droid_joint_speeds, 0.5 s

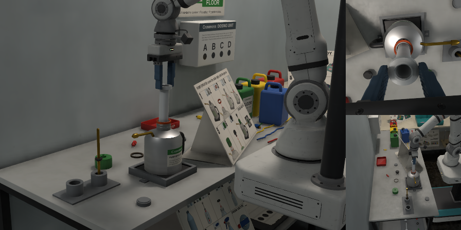R joints -19 7 116 0 57 19, 453 137 1052, 0 0 -100, 0 100 0, 44. Torso joints 480. Base. Camera -383 1139 1309, 60 -75 -26, -78 -63 2

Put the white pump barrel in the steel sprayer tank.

[0.00, 0.24, 0.21, 0.00, -0.44, 0.00, 0.69, 0.000, 0.000, 0.000, 0.000]
